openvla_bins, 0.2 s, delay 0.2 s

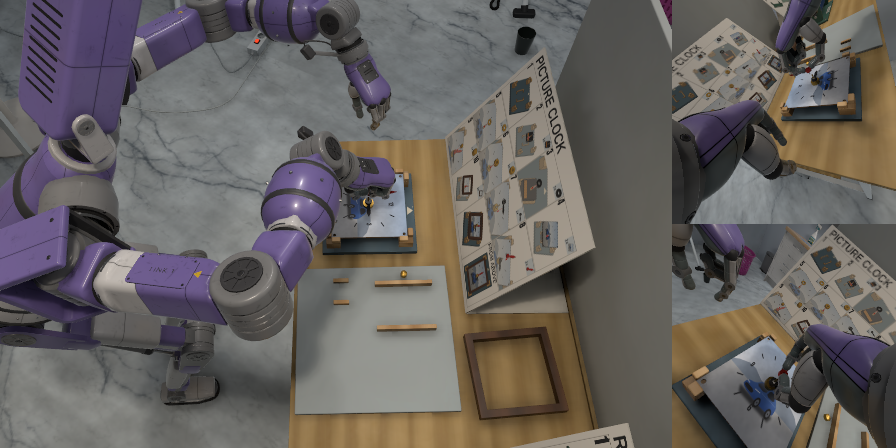R 69 -58 1150, 4 50 86, 94 -30 13, 2, tips 17 34 106, 18 58 108, 6 44 63, -10 42 56. L 66 -226 1246, 4 51 86, -64 -65 41, 16, tips 15 -25 125, 15 -68 125, 6 -43 74, -10 -41 66. Base. Camera 1043, -4 -50 -86

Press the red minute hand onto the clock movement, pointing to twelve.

128 128 128 128 128 128 1 128 128 128 128 128 128 128 128 128 128 128 128 128 128 128 128 128 128 41 128 128 128 128 128 128 128 128 128 128 128 128 128 128 128
